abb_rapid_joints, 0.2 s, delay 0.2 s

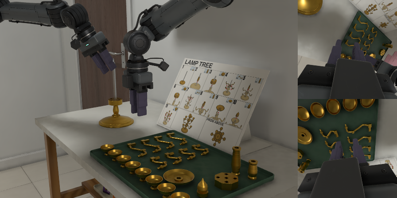R joints 35 41 -90 112 -65 -51 -17, 216 -159 159, 0 0 -100, 25 97 0, 27. L joints 6 43 -64 128 -16 -64 101, 278 47 264, 38 -32 -87, 9 -92 38, 29. Torso joints 700. Base. Camera -496 -866 450, 71 66 -25, 68 -74 -2
T_ROB_R: MoveAbsJ [35.1,41.1,-90.3,112.1,-64.7,-50.8,-16.9], vmax, fine, tool0;
T_ROB_R: g_MoveTo 26.8;
T_ROB_L: MoveAbsJ [6.3,42.6,-64.0,128.2,-16.2,-64.4,100.6], vmax, fine, tool0;
T_ROB_L: g_MoveTo 29.1;
Set_torso [700.3];
Set_base [0.0,0.0,0.0];

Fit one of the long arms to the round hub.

T_ROB_R: MoveAbsJ [35.1,41.2,-90.3,112.1,-64.7,-50.8,-16.9], vmax, fine, tool0;
T_ROB_L: MoveAbsJ [6.3,42.5,-64.1,128.2,-16.1,-64.4,100.6], vmax, fine, tool0;
Set_base [-1.7,-9.0,0.2];
